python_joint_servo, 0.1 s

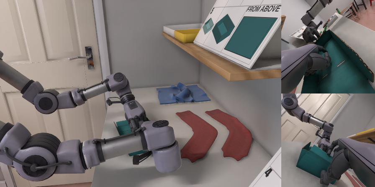R joints 42 9 54 88 -91 -83, 611 -111 48, 7 69 -72, 7 72 69, 32, tips 15 9 118, 23 68 109, 5 44 74, -11 40 66, -27 37 60. L joints 38 -12 67 36 -88 -81, 615 25 -3, 18 -18 -97, -1 98 -18, 0, tips 32 -78 95, 27 -114 120, 5 -40 64, -11 -37 58, -27 -36 55. Torso joints 363. Base. Camera 413 -789 490, 25 90 -35, 95 -29 -6
right.servo_j([0.730, 0.159, 0.947, 1.528, -1.585, -1.456])
right.gripper.move(0.032)
right.move_thumb(0.015, 0.009, 0.118)
right.move_index(0.023, 0.068, 0.109)
right.move_middle(0.005, 0.044, 0.074)
right.move_ring(-0.011, 0.040, 0.066)
right.move_little(-0.027, 0.037, 0.060)
left.servo_j([0.662, -0.209, 1.171, 0.628, -1.543, -1.415])
left.gripper.move(0.000)
left.move_thumb(0.032, -0.078, 0.095)
left.move_index(0.027, -0.114, 0.120)
left.move_middle(0.005, -0.040, 0.064)
left.move_ring(-0.011, -0.037, 0.058)
left.move_little(-0.027, -0.036, 0.055)
torso.move(0.363)
base.move(0.000, 0.000, 0.000)

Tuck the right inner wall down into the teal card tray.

right.servo_j([0.722, 0.164, 0.957, 1.535, -1.587, -1.452])
right.gripper.move(0.024)
right.move_thumb(0.016, 0.016, 0.116)
right.move_index(0.023, 0.065, 0.109)
right.move_middle(0.005, 0.044, 0.071)
right.move_ring(-0.011, 0.040, 0.064)
right.move_little(-0.027, 0.038, 0.058)
left.servo_j([0.646, -0.232, 1.157, 0.524, -1.528, -1.424])
left.move_thumb(0.032, -0.078, 0.094)
left.move_index(0.024, -0.079, 0.126)
left.move_ring(-0.011, -0.038, 0.058)
torso.move(0.362)
